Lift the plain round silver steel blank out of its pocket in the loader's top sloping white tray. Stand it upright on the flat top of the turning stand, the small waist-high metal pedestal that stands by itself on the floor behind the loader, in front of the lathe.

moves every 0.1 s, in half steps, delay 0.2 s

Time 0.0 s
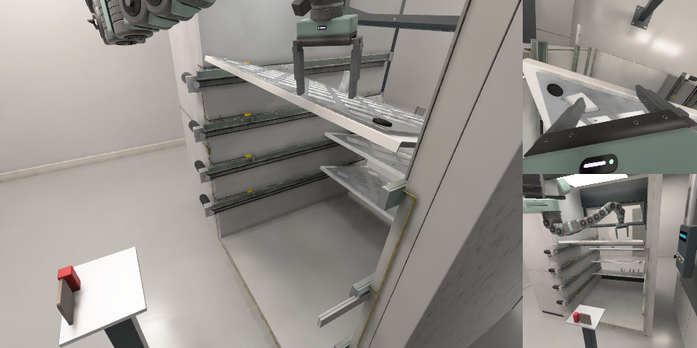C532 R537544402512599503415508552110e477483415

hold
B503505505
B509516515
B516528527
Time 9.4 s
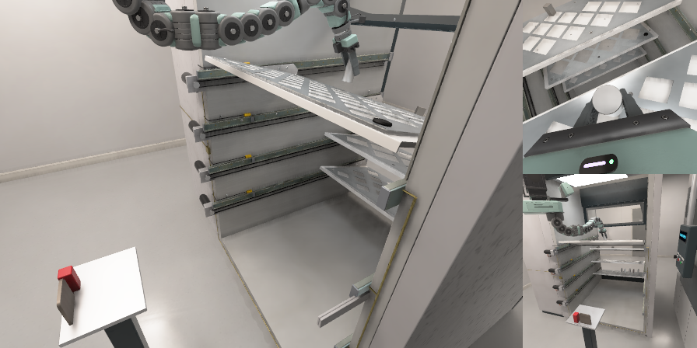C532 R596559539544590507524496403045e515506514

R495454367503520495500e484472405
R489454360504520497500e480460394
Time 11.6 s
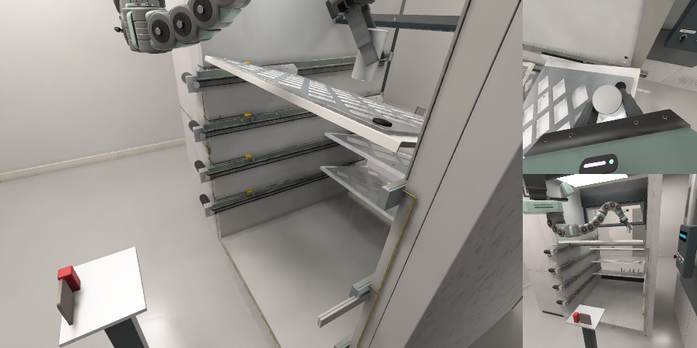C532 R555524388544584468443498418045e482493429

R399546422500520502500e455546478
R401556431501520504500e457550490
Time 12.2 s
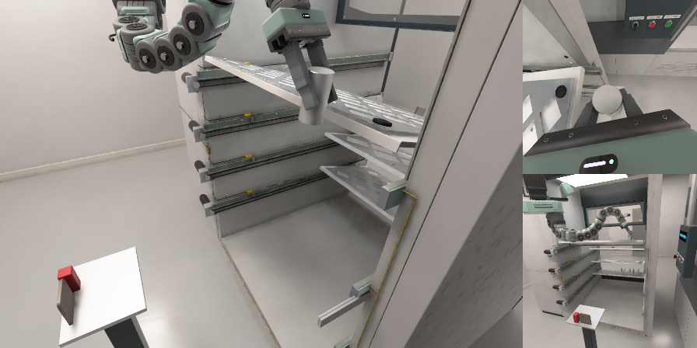C532 R524539361534585460427498432045e469508422

R405594470505516503500
R403596472503516504500
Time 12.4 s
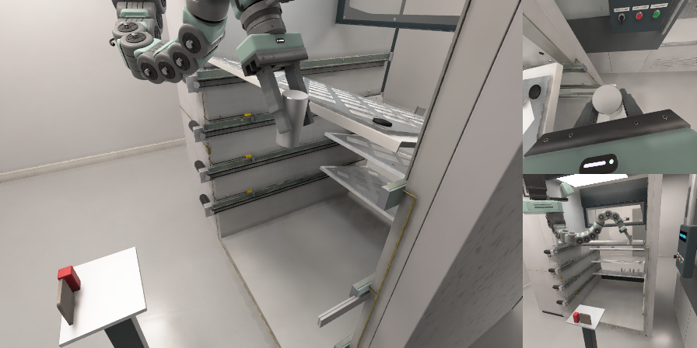C532 R513549356532586459423499436045e465516423

R402596480503516504500
R402594488502518502500
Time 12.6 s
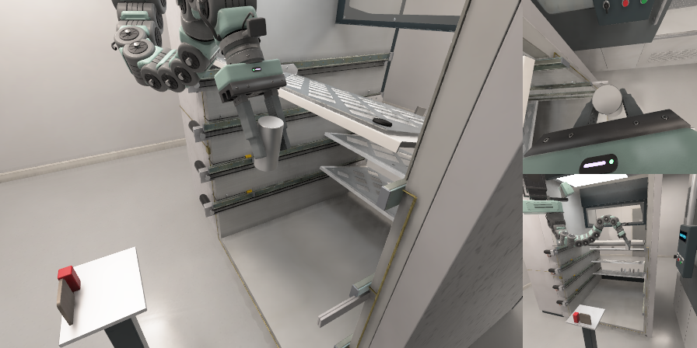C532 R503559353529586459420499441045e463524425

R405596494502518502500
R405596496502518502500
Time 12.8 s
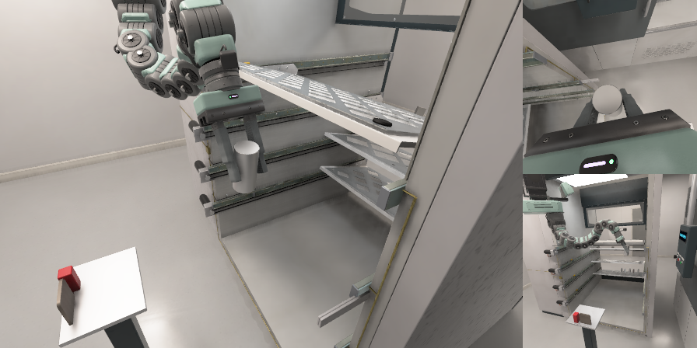C532 R492569350527587458416500445045e461532426

R402592501500516502500e474560525
R399590505500518500500e474556532
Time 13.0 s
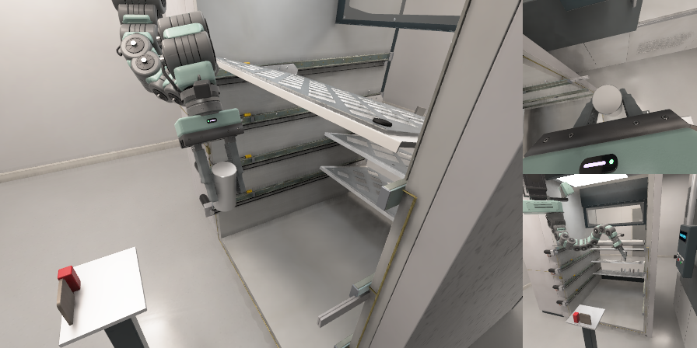C532 R482580349524587458413500451045e459540428

R396590508500520500500e467560529
R394588508498520500500e462566526
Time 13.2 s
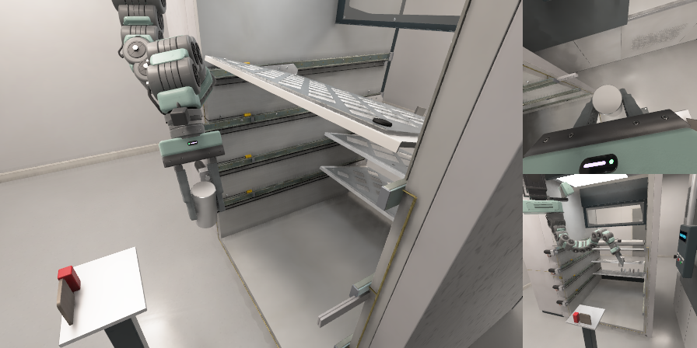C532 R471590349521588457410500456045e456547431

R392586513498520500500e461564528
R390584513496522501500e461562528
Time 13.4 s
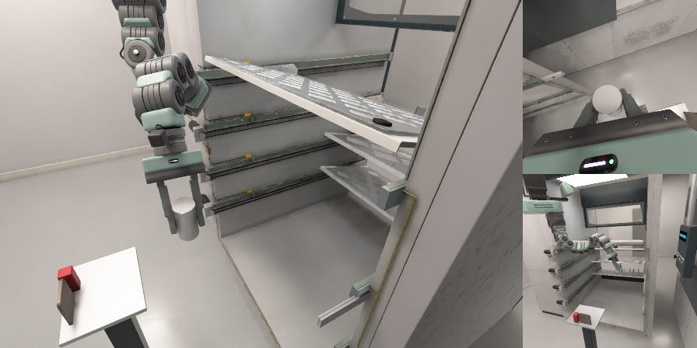C532 R460600349518588455407500463045e452553434

R391580517496524501500e459564532
R393578525494524499500
